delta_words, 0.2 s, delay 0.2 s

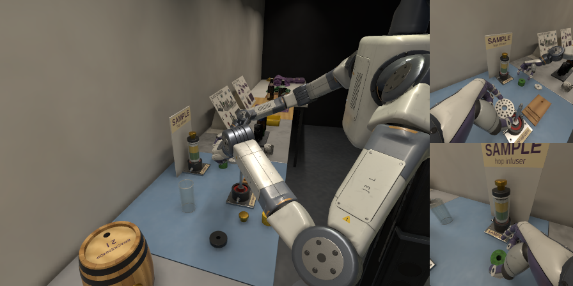R 21 526 1017, -8 80 -60, -99 0 13, 41, tips 15 8 125, 15 85 125, 6 44 74, -10 40 66, -22 39 59. L 53 387 701, 38 80 47, 78 0 -63, 28, tips 17 -17 124, 15 -75 125, 6 -45 62, -10 -43 56, -22 -42 51. Base. Camera 608, -1 42 91, 100 4 0

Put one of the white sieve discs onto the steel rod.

R right 0t500500500i500500500m500500500r500500500l500500500 L right 23 away 36 cw 4 close 15t499490499i501510499m500500500r500500500l500500500 B500500500
